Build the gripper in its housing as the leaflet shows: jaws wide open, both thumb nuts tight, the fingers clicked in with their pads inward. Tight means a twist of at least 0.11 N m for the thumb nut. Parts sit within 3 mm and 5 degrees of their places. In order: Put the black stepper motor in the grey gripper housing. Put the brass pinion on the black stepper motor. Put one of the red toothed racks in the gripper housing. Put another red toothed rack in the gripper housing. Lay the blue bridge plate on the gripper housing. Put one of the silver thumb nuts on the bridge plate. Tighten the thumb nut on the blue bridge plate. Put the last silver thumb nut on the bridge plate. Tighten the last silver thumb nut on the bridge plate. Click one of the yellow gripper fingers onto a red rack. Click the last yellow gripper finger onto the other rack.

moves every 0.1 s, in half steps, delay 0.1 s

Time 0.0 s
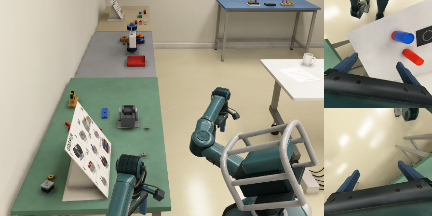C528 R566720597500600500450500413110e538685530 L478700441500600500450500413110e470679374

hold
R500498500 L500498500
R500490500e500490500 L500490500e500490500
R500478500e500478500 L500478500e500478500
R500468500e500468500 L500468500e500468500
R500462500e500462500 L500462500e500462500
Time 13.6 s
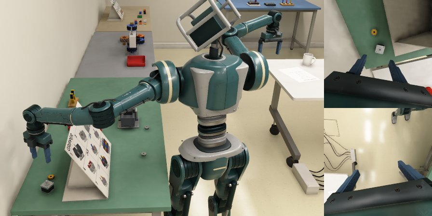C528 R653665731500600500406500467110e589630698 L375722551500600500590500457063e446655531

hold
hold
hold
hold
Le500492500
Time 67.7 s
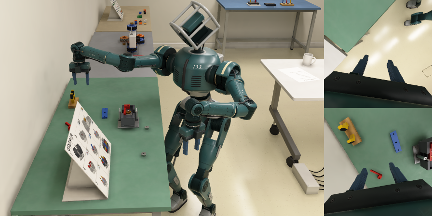C528 R384710719500600500600500500058e453665693 L534721568500600499580501559059e596686605

R484548450499412502500 L506500500501500498540
R489546449499414502500 L500500500500500500538
R492548446500412500500
R490550445500412500500
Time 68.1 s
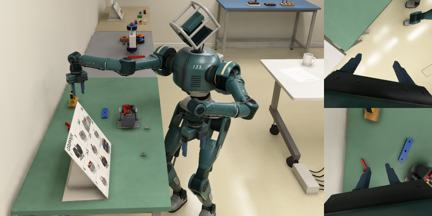C528 R381721708500600500579500562042e454669691 L536721568500600500580500559095e598686605

R487552444500412500500
R486552446500412500500
R487548448498414499500
R488550446497414501500
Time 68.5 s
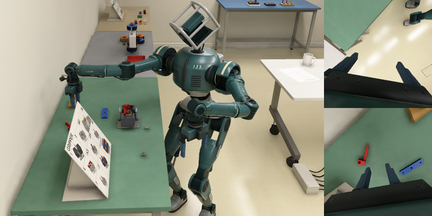C528 R378732696501600501523499597042e453675691 L536721568500600500580500559110e598686605

R486548446499414502500
R486548446500414500500
R486544450500422500500
R491538456497436501500
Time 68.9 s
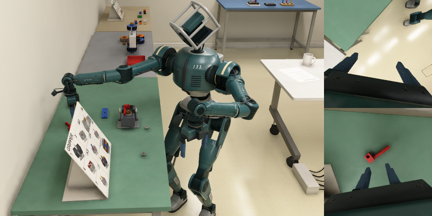C528 R375743684501600501460499592042e450681693 L536721568500600500580500559110e598686605

R495532466497450501500
R496522477500470500500
R497516486500486500500
R498508493
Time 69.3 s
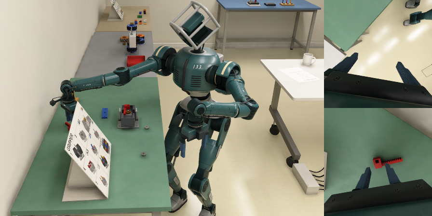C528 R374749677500600501433500574042e446686697 L536721568500600500580500559110e598686605

hold
R500500500500498500500
hold
R500500500500500500500
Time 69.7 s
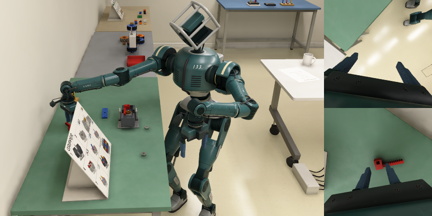C528 R374750677500600500431500573042e445686698 L536721568500600500580500559110e598686605

hold
hold
R499510502
R499518504
R499524504
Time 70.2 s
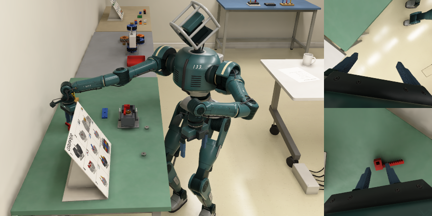C528 R374751677500600500432500573042e445687698 L536721568500600500580500559110e598686605

R499524504
R500518504
R501512503
R500510500
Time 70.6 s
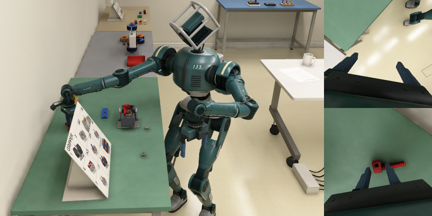C528 R373756678500600500432500573042e445689699 L536721568500600500580500559110e598686605

R498508499
hold
hold
R500500500500500500468
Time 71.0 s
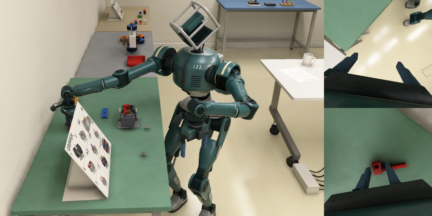C528 R373757678500600500432500573042e444690699 L536721568500600500580500559110e598686605

hold
R500500500
hold
hold
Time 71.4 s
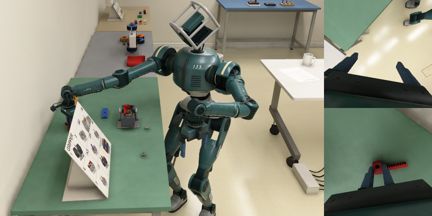C528 R373757678500600500432500573023e444690699 L536721568500600500580500559110e598686605

hold
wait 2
R504472501
R508440503501498503500
R508408501511488510500
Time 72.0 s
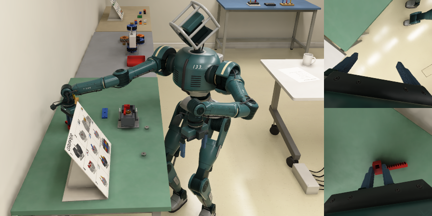C528 R374753678500600500431500573023e445689698 L536721568500600500580500559110e598686605

R504392501523478519500
R497386497533472527500
R489390490538468531500
R486390480539464533500
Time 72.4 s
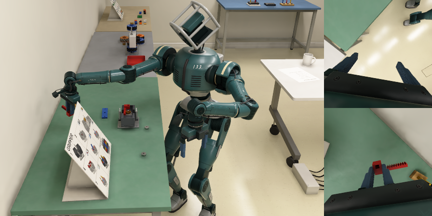C528 R374730677483597517422476558023e455680689 L536721568500600500580500559110e598686605

R484388475539462533500
R481388472539464533500
R477390470539464533500
R476386466539464533500
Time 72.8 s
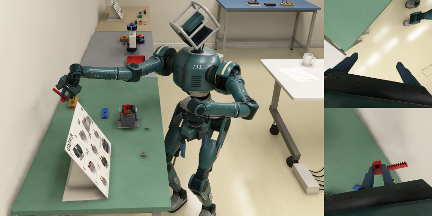C528 R370705672453581535421444523023e462676684 L536721568500600500580500559110e598686605

R477380464538464535500
R482380461536464535500
R488382457539464533500
R488388457539464533500
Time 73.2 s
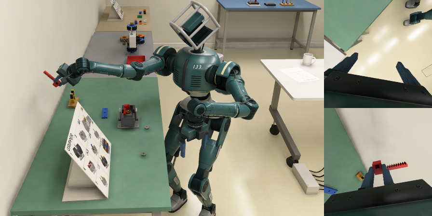C528 R366679664425554537437424484023e467673682 L536721568500600500580500559110e598686605

R485392458537464533500
R485402467532470529500
R487416472525476524500
R489440479515484516500
